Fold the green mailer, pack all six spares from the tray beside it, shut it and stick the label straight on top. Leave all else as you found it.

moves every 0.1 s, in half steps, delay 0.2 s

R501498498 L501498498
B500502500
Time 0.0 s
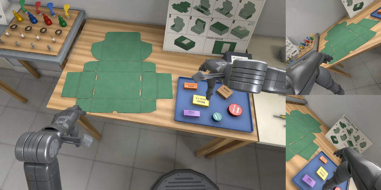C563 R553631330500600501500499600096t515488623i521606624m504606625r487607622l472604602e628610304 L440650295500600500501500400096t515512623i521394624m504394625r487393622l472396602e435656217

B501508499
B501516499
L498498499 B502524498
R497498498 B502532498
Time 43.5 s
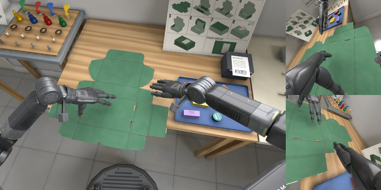C563 R525671331497600493433503575028t556604574i527644597m505650606r482645597l461619590e587593260 L446672320496600494409494460096t515512623i523380617m504349605r486377615l468389598e369652272

R529526552517474511500 L510518488
R529530552515474510500l500500499 L502514494
R531530548513476509500 L498510499
R526528545513480506500 L498508499
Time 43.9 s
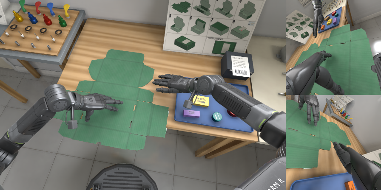C563 R531675341490599502422491562028t556604574i527644597m505650607r482645597l461622586e585602262 L451676317496600494409494460096t515512623i523380617m504349605r486377615l468389598e370654270

R520524535511484505500l499503496e479532525 L498506499
R513518525508488503500
R507508514 L497500498503500499500
R502500504502498501500 L497498498506500499500r499501500
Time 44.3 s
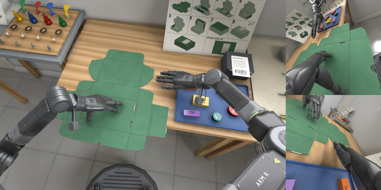C563 R536681350485599508415483550028t556604574i527644597m505650606r482645597l461620589e581610267 L451678317496600494409494460096t515512623i523380617m504349605r486377615l468389598e370655270

L498500496511500498500i500498499
L499498494514500497500i500497498
R498496499 L499498494517500496500i499500500
L499500494517500496500i500501501
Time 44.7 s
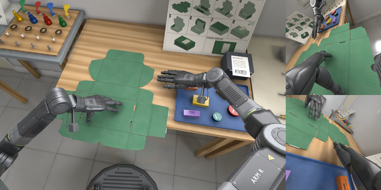C563 R537682351484598508414482548028t556604574i527644597m505650606r482645597l461621588e581610268 L451678317498600499408497460096t515512623i523379617m504349605r485378615l468389598e369656268

L499502494517500496500
L497500493517500496500
L497500493514500497500
L496498495514500497500
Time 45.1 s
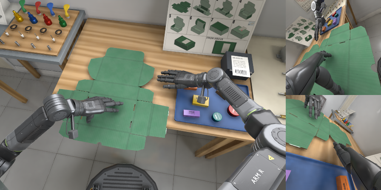C563 R537682351484598508414482548028t556604574i527644597m505650606r482645597l461621588e581610268 L451678316499600509408503460096t515513623i523380617m504349605r485378615l468389598e367657264

L498500496511500498500
L498500496509500497500
Rl500499501
Rl499502497
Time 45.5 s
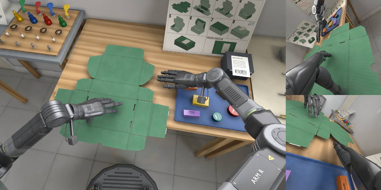C563 R537682351484598508414482548028t556604574i527644597m505650606r482645597l461621588e581610268 L451677316501598518409508460096t515513623i523380617m504349605r485378615l468389598e365657261

hold
hold
hold
Rl500502497
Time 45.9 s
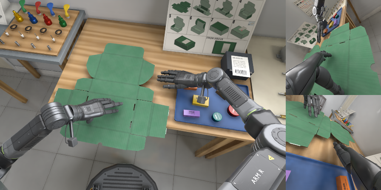C563 R537682351484598508414482548028t556604574i527644597m505650606r482645597l460621588e581610268 L451678316501598519409509460096t515513623i523380617m504349605r485378615l468389598e365658261

R497496501
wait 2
L498500499
Rm500499500
Rm500503496
R496498500 L498500499503500499500
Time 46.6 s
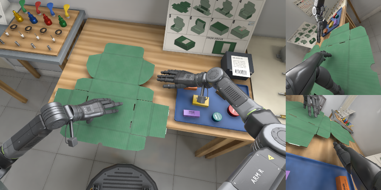C563 R537682351484598508414482548028t556604574i527644597m505650606r482645597l461620589e580610268 L451678316501598519409509460096t515513623i523380617m504349605r485378615l468389598e365658261

R496498502500496500500 L498500499506500499500
R494498506502492501500 L498500496508500498500
R492498509502488501500 L496500495511500498500
R486498510502486501500 L498500496514500497500
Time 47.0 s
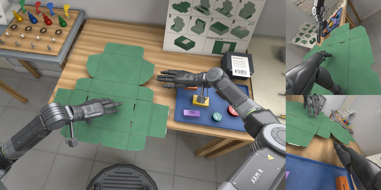C563 R536682352483598508414482547028t556604574i527644597m505650607r482645598l461620589e580611269 L451678316502598521409510461096t515513623i523380617m504349605r485378615l468389598e364658260

R482498512501486503500 L498502496514500497500
R480498513501484503500 L498502496512500496500
R477498514501484503500 L497502498509500497500
R474498511502486501500 L498502499508500498500
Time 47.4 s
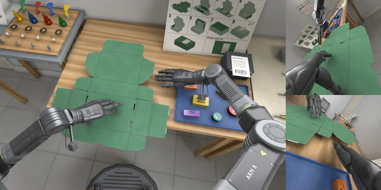C563 R534682354481598507410480539028t556604574i527644597m505650606r482645597l461620588e575613273 L451678316503596529409514461096t515513623i523380617m504349605r485378615l468389598e363659256

R473500509502490501500 L498500499
R471504508500494500500
R467508507
R465512506
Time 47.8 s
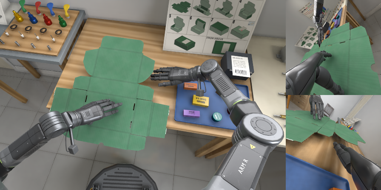C563 R529682356479598506407478531028t556604574i527644597m505650606r482645597l461621588e571615278 L451678316504595532409517462096t515513623i523380617m504349605r485378615l468389598e362659254

R463516505
R469516504e485504512
R477512502
R487506501
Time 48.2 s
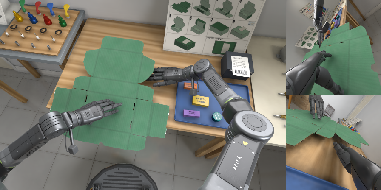C563 R522685358479598506407478530028t556604574i527644597m505650606r482645597l461621588e567617280 L451678316504594533409517462096t515513623i523380617m504349605r485378615l468389598e362659255

hold
R497498498
hold
hold
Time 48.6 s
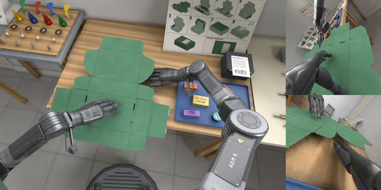C563 R520687358479598506407478530028t556604574i527644597m505650606r482645597l461621588e566617281 L451678316504594533409517462096t515513623i523380617m504349605r485378615l468389598e362659255

L498500499496500500500
L499498502493500500500
L498498503484500502500
L500498504479500503500
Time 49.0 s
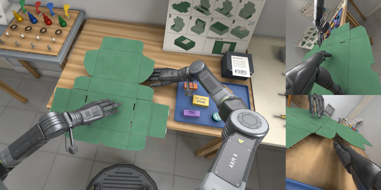C563 R520687358479598506407478530028t556604574i527644597m505650606r482645597l461621588e566617281 L450678315503595531409516462096t515513623i523380617m504349605r485378615l468389598e363659256

Rl500499500 L500498504473500504500
L501498503473500504500
Rl499503497 L500496504473500504500
L500496504473500504500
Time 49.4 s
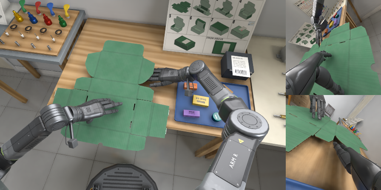C563 R520687358479598506407479530028t556604574i527644597m505650606r482645598l461619590e566617281 L450678316500599517409507460096t515512623i523380617m504349605r485378615l468389597e366657263

R497494498502498501500 L500498504475500503500i500501501r501499500
R495492497501496503500i500499500 L501500503476500504500i499502501
R493488496502496504500i500499500l500499500 L501500503481500504500i500501501r501500501
R492486495501496506500i500501498 L500500500485500505500i500499499
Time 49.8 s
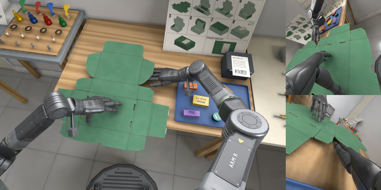C563 R520687358479598506407478529028t556604574i527643598m505650606r482645598l460622587e566617281 L450678316498600499409498459096t515512623i523380617m504349605r486377615l468389597e369655269

R490482493503494507500 L499504497489500502500i500495497
R488482492503492507500i501504496l500503496 Li500498499r500502501
R488482492503492507500i502504496 L499506497
R489482491501492506500 Li500502501r499503501
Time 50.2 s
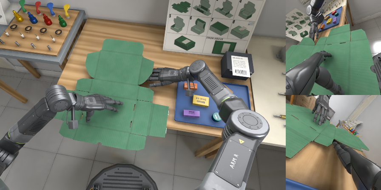C563 R518685357475597506407474526027t556604574i525641599m505650606r482645598l461619590e567617280 L451677317497600491409494459096t515512623i523378616m504349605r486377615l468389597e370655271

R489482491501494506500l499503496 Lr499504501
R488480490501492506500i504503496e503510492
R487480487503492507500i504503496 Lr498503501
R486482484501492506500 Lr498503502
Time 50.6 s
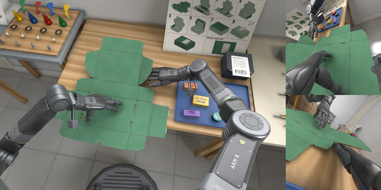C563 R517682356471596506407471522027t556604574i525642599m505650606r482645598l461620588e567618280 L451677317498600491409494460096t515512623i523380617m504349605r486378615l468389597e370655271

R485482483501494506500i505504495 Lr498502502
R484482480501494506500 Lr499503503
R484482480i505504494
R487482480501494503500i505504494 Lr500502502
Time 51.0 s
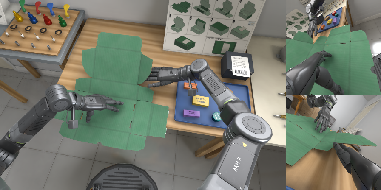C563 R515679354467594506407467519027t556604574i525642598m505650606r482645598l461621588e569618278 L451677317498600491409494460096t515512623i523380617m504349605r485378616l468389597e370655271

R487484480
R487484480502496501500i504502497 Lr501500500
R490486479i504502497 Lr501500499
R493486481500496500500 Lr501499498
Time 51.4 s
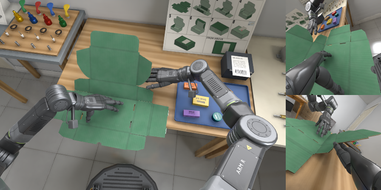C563 R512676350465594505408465516028t556604574i527643596m505650606r482645598l461621588e571618276 L451677317498600491409494460096t515512623i523380617m504349605r486378617l468389597e370655271

R495490482i503503497 Lr499499498
R496494488i503503497 Lr498499499
R498496492 Lr496500500
Ri502503497 Lr494500501
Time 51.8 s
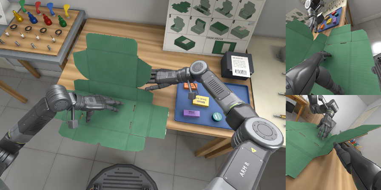C563 R511674347465594504408465515028t556604574i528644596m505650606r482645598l461621588e573617274 L451677317497600491409494460096t515512623i523380617m504349605r488378614l468389597e370655271

R498498496 L498504499498500503500r493504504
R498498496i502502497 Lr494506505
Ri502501498 Lr495507505
Ri502502497m500499500 Lr497507504
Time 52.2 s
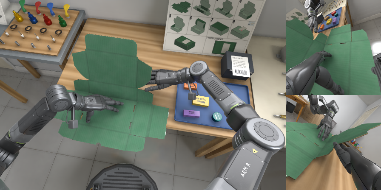C563 R511674347465594504407465515029t556604574i527645596m505650606r482645598l460621588e573617274 L451677316497600491408494460096t515512623i523380617m504349605r484377615l468389597e370655271

Rm500503496 Lr500507503
Rl500499501 Lr501501500
R499494494l500502497 Lr503497497
R498494492 Lr503494495
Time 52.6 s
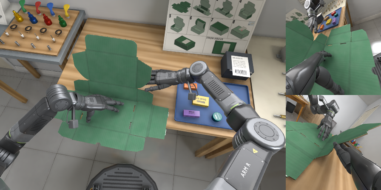C563 R511674347465594504407465515028t556604574i527644596m505649608r482645598l460621588e573617274 L451677316497600491408494461096t515512623i523380617m504349605r484380618l468389597e370655271

R497492486 L498506499r503495495
R495494482i503501498e511490490 L499506497r501496496
R494494477i503501499 Li500501501r498500500
R493494474l499502497 Li499504502r495504504
